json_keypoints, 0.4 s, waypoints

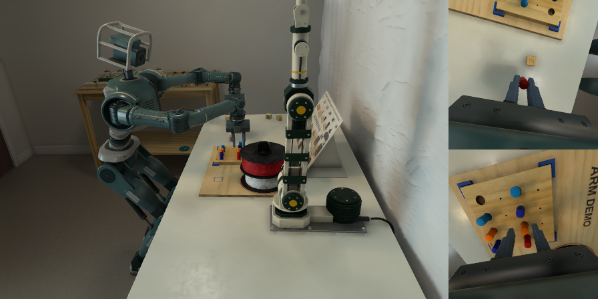R 567 -135 83, 0 -1 -100, 100 1 0, 36. L 532 149 124, 1 -34 -94, -100 0 -1, 16. Base. Camera 692 -1630 786, -12 89 -44, 99 10 -6
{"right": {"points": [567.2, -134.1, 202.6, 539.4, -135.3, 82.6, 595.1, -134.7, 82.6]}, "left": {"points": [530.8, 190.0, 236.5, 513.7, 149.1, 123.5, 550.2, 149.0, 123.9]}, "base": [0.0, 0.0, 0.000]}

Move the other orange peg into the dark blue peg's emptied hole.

{"right": {"points": [567.6, -142.2, 168.5, 539.4, -143.6, 48.5, 595.1, -143.0, 48.4]}, "left": {"points": [531.1, 190.2, 236.2, 522.0, 149.3, 123.3, 542.3, 149.3, 123.5]}, "base": [-0.1, 0.3, 0.000]}
